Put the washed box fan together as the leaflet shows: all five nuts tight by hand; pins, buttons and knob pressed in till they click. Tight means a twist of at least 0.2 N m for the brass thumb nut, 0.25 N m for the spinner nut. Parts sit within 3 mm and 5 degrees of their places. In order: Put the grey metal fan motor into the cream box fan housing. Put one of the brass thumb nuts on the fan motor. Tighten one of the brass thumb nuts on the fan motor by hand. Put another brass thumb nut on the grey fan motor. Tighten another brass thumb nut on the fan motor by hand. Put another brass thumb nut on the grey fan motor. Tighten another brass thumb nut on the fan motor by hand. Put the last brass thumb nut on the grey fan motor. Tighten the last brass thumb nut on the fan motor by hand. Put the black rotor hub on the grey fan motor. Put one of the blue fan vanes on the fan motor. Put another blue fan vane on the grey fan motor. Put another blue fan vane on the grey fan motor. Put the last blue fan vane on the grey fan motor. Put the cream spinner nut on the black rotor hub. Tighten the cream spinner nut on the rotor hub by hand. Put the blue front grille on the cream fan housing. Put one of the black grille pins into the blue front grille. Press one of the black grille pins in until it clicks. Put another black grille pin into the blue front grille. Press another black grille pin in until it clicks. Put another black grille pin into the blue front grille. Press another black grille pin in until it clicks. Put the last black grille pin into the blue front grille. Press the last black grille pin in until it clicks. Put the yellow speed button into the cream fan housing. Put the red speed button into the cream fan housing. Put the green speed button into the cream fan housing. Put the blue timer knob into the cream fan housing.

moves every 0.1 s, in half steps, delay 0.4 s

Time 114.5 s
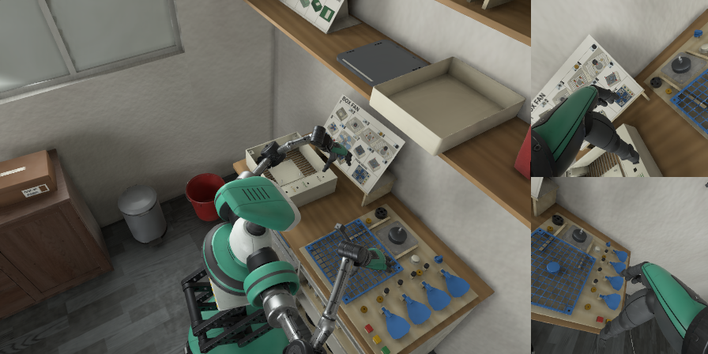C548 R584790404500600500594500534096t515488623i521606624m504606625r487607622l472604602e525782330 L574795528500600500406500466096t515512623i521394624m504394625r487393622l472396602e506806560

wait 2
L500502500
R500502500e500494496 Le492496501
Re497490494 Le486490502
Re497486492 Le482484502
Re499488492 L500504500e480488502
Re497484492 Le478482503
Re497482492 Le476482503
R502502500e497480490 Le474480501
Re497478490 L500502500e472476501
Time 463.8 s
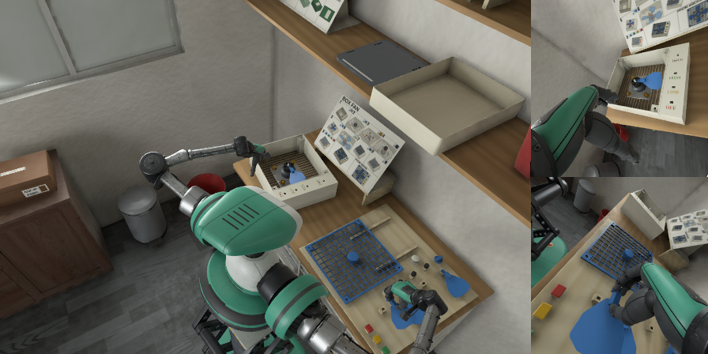C548 R616831397500600500463500593022t515528624i524565625m506566625r490541557l478542551e580770310 L489795530499600500456500410096t515512623i521394624m504394625r487393622l472396602e396749485

R482498599502572500500t500516495i499493498m500491496r500502499
R482500597502570498500e538512562
R484500583502558498500r500501500
R489498562502544498500m500491497
R492502535502526500500
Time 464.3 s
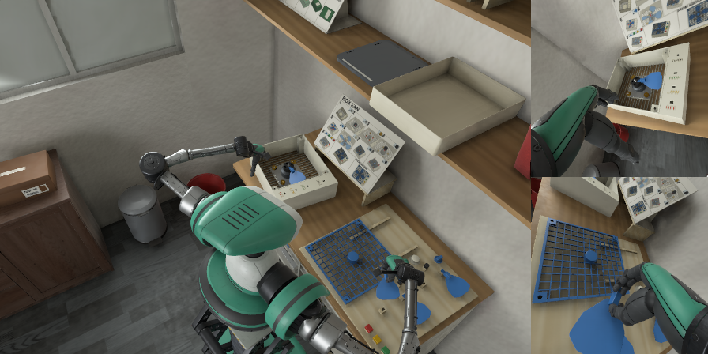C548 R611827423499600499528502596022t515528624i523565625m506565625r490543556l478542551e584772317 L489795530499600500456500410096t515512623i521394624m504394625r487393622l472396602e396749485

hold
Rt499512497i500496499m500492498
R500500498500500498500t499510497m500493497
Rm500493497
Ri499497499
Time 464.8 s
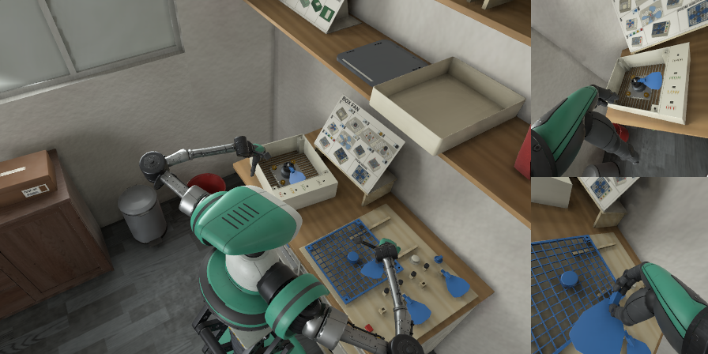C548 R608827435499600500553500585022t515528624i523565625m506566625r490543556l478542551e590774329 L489795530499600500456499410096t515512623i521394624m504394625r487393622l472396602e396749485

hold
B501504503
B505512511
B509523521
B513534531
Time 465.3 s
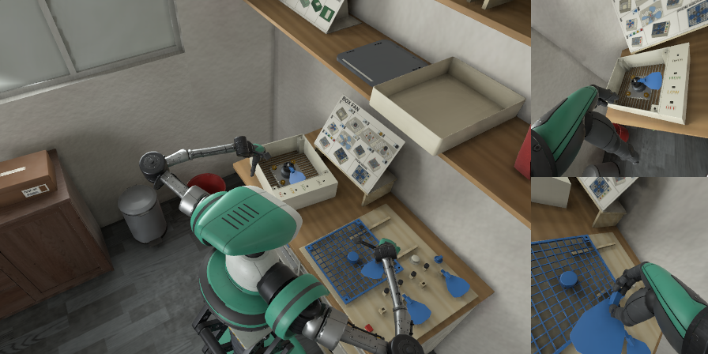C548 R608827435500600500553500585023t515528624i524565625m506566625r490543556l478542551e590774329 L489795530499600500456500410096t515512623i521394624m504394625r487393622l472396602e396749485

B516544539
B519551546
B520557551
B521561554
B521562555
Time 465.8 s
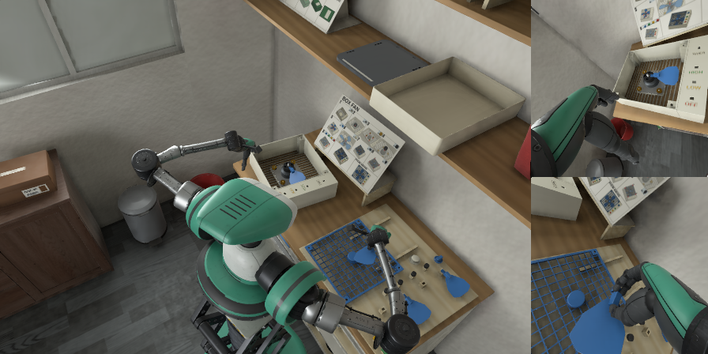C548 R600827460500600500545500589023t515528624i524565625m506566625r490543556l478542551e591774353 L472794544499600500464500407096t515512623i521394624m504394625r487393622l472396602e383749491

B521561555
B521559553
B519554548
B517546542
B514537534
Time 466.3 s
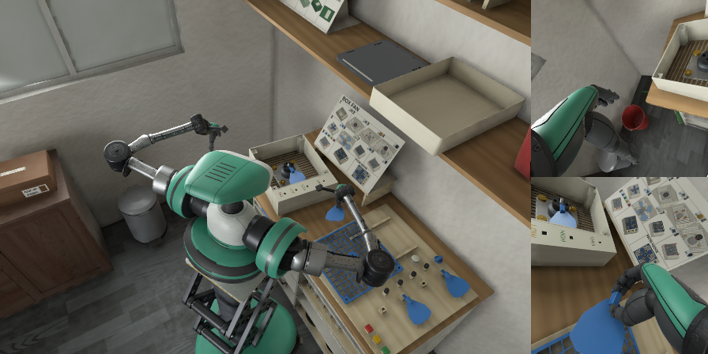C548 R568827519500600500525500597023t515528624i524565625m506566625r490543556l478542551e584774407 L424795573499600500485499401096t515512623i521394624m504394625r487393622l472396602e353749501

B510527524
B506516514
hold
hold
hold
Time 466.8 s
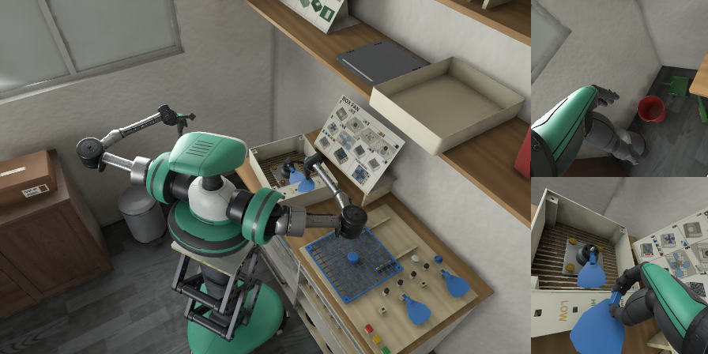C548 R543827549501600499512500599023t515528624i524565625m506566625r490543556l478542551e572774444 L394795585500600499498499400096t515512623i521394624m504394625r487393622l472396602e330749504

hold
hold
R484498518500514500500
R474496535500532500500
R458496555500552500500t500512497i500496499
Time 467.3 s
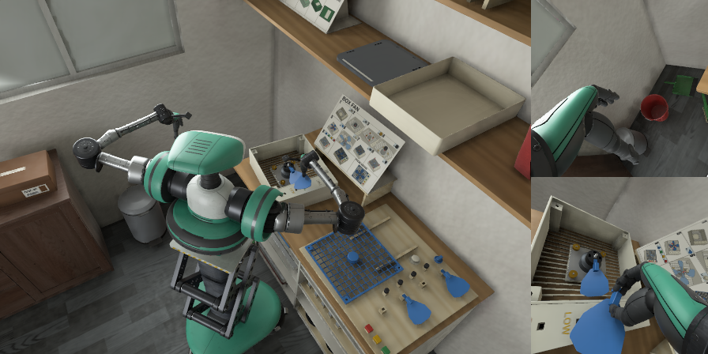C548 R543827549500600500512500599023t515528624i524565625m506566625r490543556l478542551e571774446 L394794585499600500498500400096t515512623i521394624m504394625r487393622l472396602e329749504

R444494573500568500500
R432492589500578500500t500514497m500492497
R427494594500582500500t501515496i499495499m500491497e415512665
R430510589500580500500t501516496e398510651
R437530578500572498500e388516624
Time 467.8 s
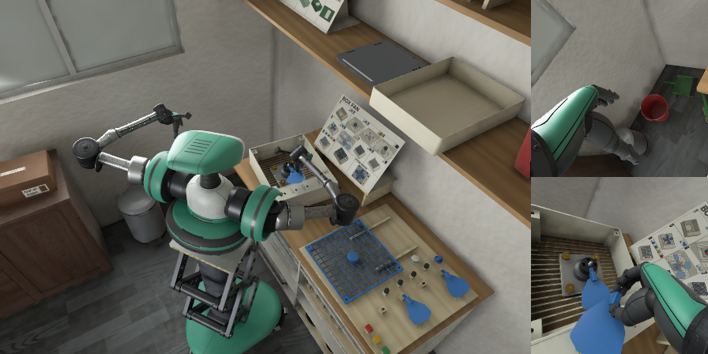C548 R533826563500600500552501586022t515528624i524565625m506566625r490543556l478542551e567778465 L394794585499600500498500400096t515512623i521394624m504394625r487393622l472396602e329749504

R454556554500552498500e407526580
R475570529500530498500e438530540
R491566511e467526514
R498548502502504500500
R500526500
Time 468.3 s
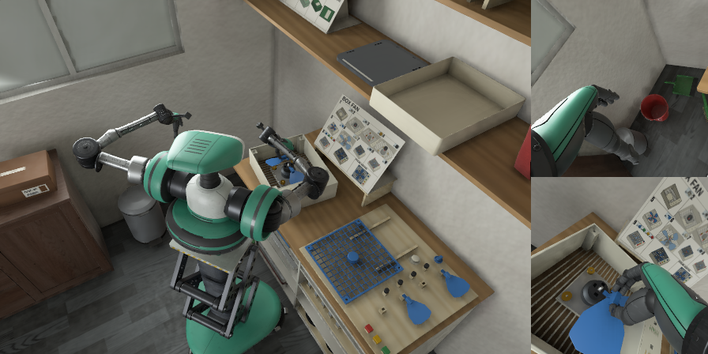C548 R518832582500600499590500543022t515529624i524565625m506566625r490543556l478542551e542783499 L394795585499600500498500400096t515512623i521394624m504394625r487393622l472396602e329749504

Rt499509497i499497499m500492497
R500500500
hold
R502500500500498500500
R504502500498490502500
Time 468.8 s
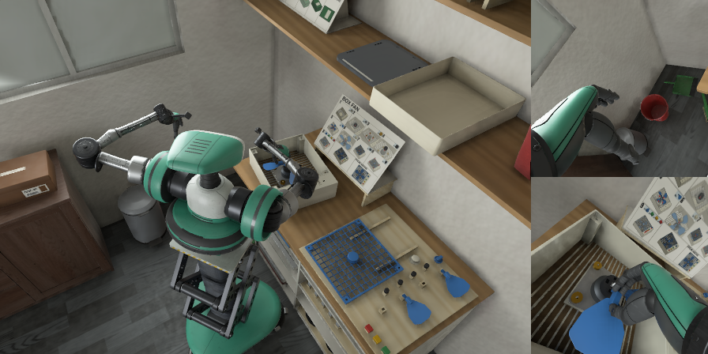C548 R517843583500600500593500538022t515529624i524565625m506566625r490543556l478542551e537788501 L394795585499600500498500400096t515512623i521394624m504394625r487393622l472396602e329749504

R508506501496484502500
hold
R502502500498496500500
hold
hold
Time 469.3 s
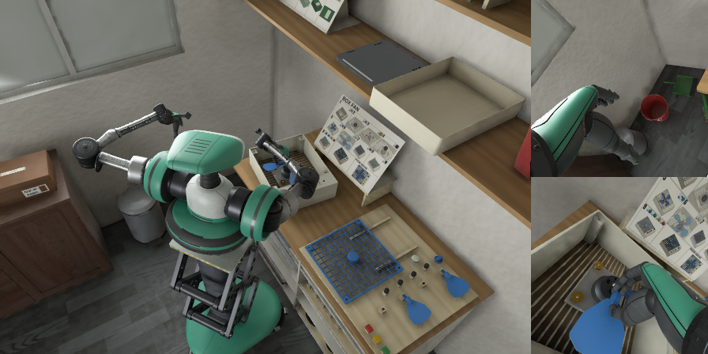C548 R518844583499600498590501544022t515528624i524565625m506566625r490543556l478542551e539788500 L394795585499600500498500400096t515512623i521394624m504394625r487393622l472396602e329749504

hold
R500500500502502498500
R498502502
R498504502500502498500
R498504500
R498504500
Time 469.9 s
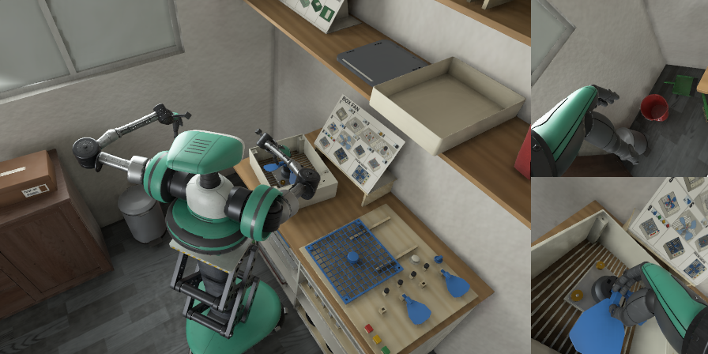C548 R518844583500600498590501545022t515528624i524565625m506566625r490543556l478542551e539788499 L394795585499600500498500400096t515512623i521394624m504394625r487393622l472396602e329749504

R500504500
R500504500
R500504500
R500504500
R500506500
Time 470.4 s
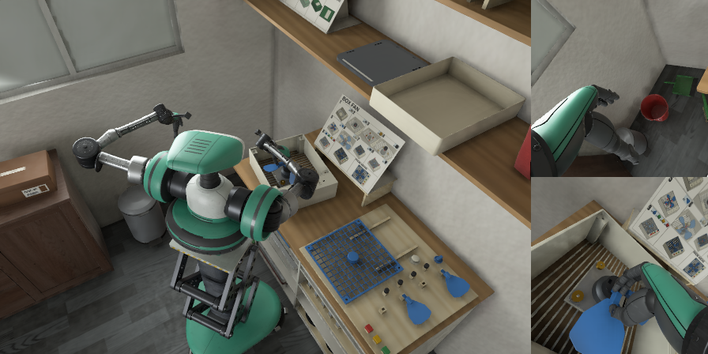C548 R518846583501600498590500544022t515528624i524565625m506566625r490543556l478542551e538788500 L394795585499600500498500400096t515512623i521394624m504394625r487393622l472396602e329749504

R500508500
R500510498
R500510498
R502510500
R500510500
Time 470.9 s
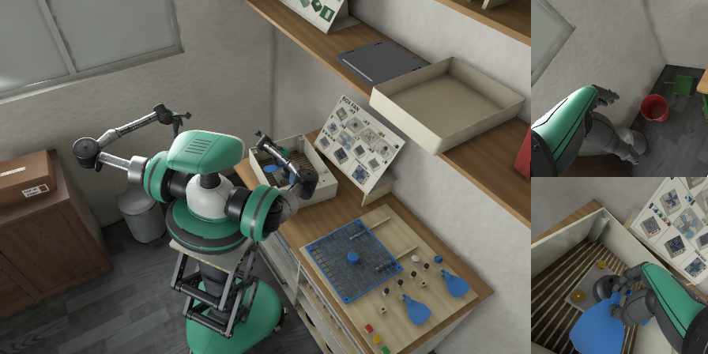C548 R517847584501600498590500544022t515528624i524565625m506566625r490543556l478542551e537789500 L394795585499600500498500400096t515512623i521394624m504394625r487393622l472396602e329749504

R500510500
R500508500
R500506500
hold
hold
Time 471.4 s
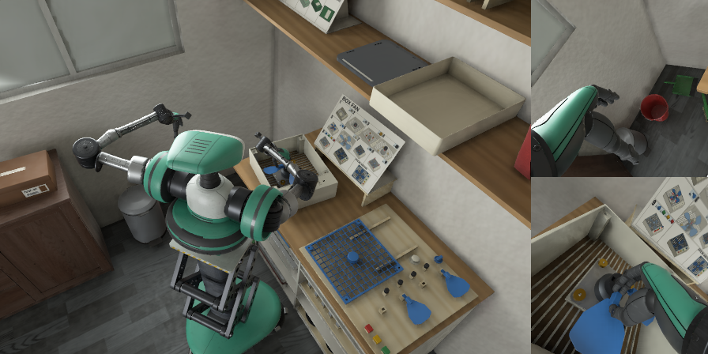C548 R518850583501600498590500544022t515528624i524565625m506566625r490543556l478542551e537790500 L394795585499600500498500400096t515512623i521394624m504394625r487393622l472396602e329749504

Rt500508498i500498499m500494498
Rt500503500i500499500m500498500
Rt500499500i500501500m500501500
Rt500499500i500502500m500501500
Rt500499500i500502500m500502500
Rt500498500i500503500m500503500
